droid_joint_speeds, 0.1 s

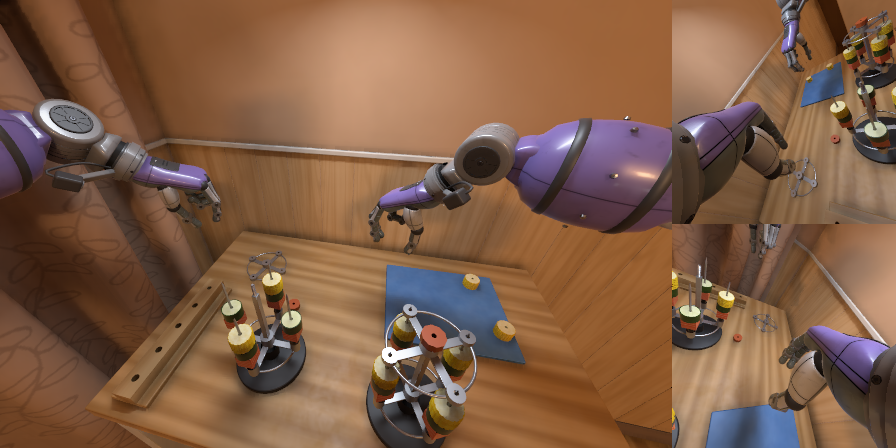R joints 108 50 -92 103 91 -55 5, 496 -113 229, 0 0 -100, 65 76 0, 50, tips 15 15 124, 23 79 125, 6 79 125, -10 40 66. L joints -55 120 64 81 139 -56 -64, 524 261 262, 13 -10 -99, -36 92 -14, 10, tips 15 -29 124, 15 -65 125, 7 -43 74, -10 -40 66. Torso joints 520. Base. Camera 115 0 533, 82 0 -57, 0 -100 0

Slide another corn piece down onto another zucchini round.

[-0.18, 0.25, 0.03, -0.23, 0.05, 0.04, -0.37, 0.49, 0.000, 0.000, 0.000, 0.000, 0.000, 0.000, 0.000, 0.000, 0.000, 0.000, 0.000, 0.000, 0.00, 0.00, 0.00, 0.00, 0.00, 0.00, 0.00, 0.90, 0.000, 0.000, 0.000, 0.000, 0.000, 0.000, 0.000, 0.000, 0.000, 0.000, 0.000, 0.000, 0.000, 0.000, 0.000, 0.00]
